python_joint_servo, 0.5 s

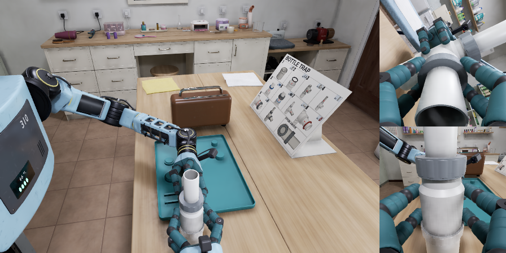R joints 40 55 -59 94 -21 58 168, 451 -82 140, -3 100 0, 100 3 0, 46, tips 19 -32 131, 19 30 130, -19 30 131, -19 -32 131. L joints 39 37 -55 90 -38 55 -119, 456 -18 138, -9 -100 0, -46 4 89, 40, tips 19 28 130, 19 -28 131, -19 -29 131, -19 29 130. Torso joints 705. Base. Camera 398 -419 608, 12 83 -55, 99 -15 -1
right.servo_j([0.702, 0.964, -1.036, 1.647, -0.365, 1.016, 2.935])
right.gripper.move(0.046)
right.move_thumb(0.019, -0.032, 0.131)
right.move_index(0.019, 0.030, 0.130)
right.move_middle(-0.019, 0.030, 0.131)
right.move_ring(-0.019, -0.032, 0.131)
left.servo_j([0.678, 0.647, -0.954, 1.572, -0.655, 0.952, -2.076])
left.gripper.move(0.040)
left.move_thumb(0.019, 0.028, 0.130)
left.move_index(0.019, -0.028, 0.131)
left.move_middle(-0.019, -0.029, 0.131)
left.move_ring(-0.019, 0.029, 0.130)
torso.move(0.705)
base.move(0.000, 0.000, 0.000)

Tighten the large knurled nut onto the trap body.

right.servo_j([0.698, 0.967, -1.033, 1.652, -0.361, 1.006, 2.933])
right.gripper.move(0.031)
right.move_thumb(0.019, -0.010, 0.125)
right.move_index(0.020, -0.004, 0.116)
right.move_middle(-0.018, -0.004, 0.117)
right.move_ring(-0.018, 0.004, 0.117)
left.servo_j([0.668, 0.650, -0.945, 1.580, -0.660, 0.945, -2.107])
left.gripper.move(0.025)
left.move_thumb(0.019, 0.006, 0.123)
left.move_index(0.019, 0.005, 0.116)
left.move_middle(-0.019, 0.006, 0.116)
left.move_ring(-0.019, -0.005, 0.116)
